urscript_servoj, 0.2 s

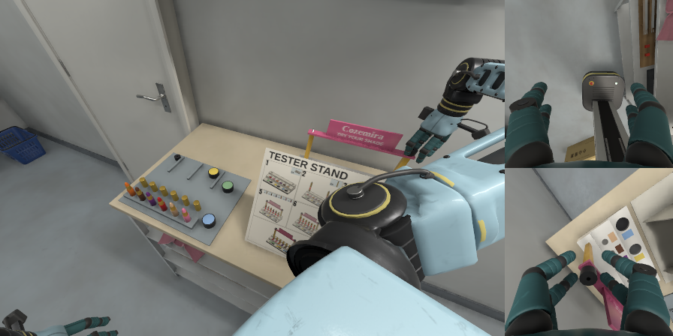R joints 55 136 -89 71 -58 77 40, 13 -733 221, 0 0 -100, 32 95 0, 35, tips 19 -26 131, 19 26 131, -19 25 130, -19 -25 130. L joints 49 47 -67 119 -117 96 -24, 383 150 62, 0 0 -100, 0 -100 0, 112, tips 19 66 131, 19 -66 131, -19 -66 131, -19 66 131. Torso joints 753. Base. Head -50 45. Camera 103 -64 606, 45 -55 -70, -77 -64 0
servoj([0.9557, 2.3814, -1.5462, 1.2452, -1.0089, 1.3467, 0.7034]) # right
rq_move(175) # right
set_thumb([0.019, -0.026, 0.131]) # right
set_index([0.019, 0.026, 0.131]) # right
set_middle([-0.019, 0.025, 0.130]) # right
set_ring([-0.019, -0.025, 0.130]) # right
servoj([0.8600, 0.8133, -1.1657, 2.0841, -2.0476, 1.6715, -0.4236]) # left
rq_move(0) # left
set_thumb([0.019, 0.066, 0.131]) # left
set_index([0.019, -0.066, 0.131]) # left
set_middle([-0.019, -0.066, 0.131]) # left
set_ring([-0.019, 0.066, 0.131]) # left
set_torso([0.753])
set_base([0.000, 0.000, 0.0000])
set_head([-0.8796, 0.7778])

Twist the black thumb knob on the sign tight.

servoj([1.0475, 2.3278, -1.5224, 1.1595, -1.1053, 1.4173, 0.0787]) # right
rq_move(173) # right
set_index([0.019, 0.027, 0.131]) # right
set_middle([-0.019, 0.026, 0.131]) # right
servoj([0.8593, 0.8126, -1.1668, 2.0833, -2.0492, 1.6707, -0.4237]) # left
set_base([0.000, 0.000, -0.0001])
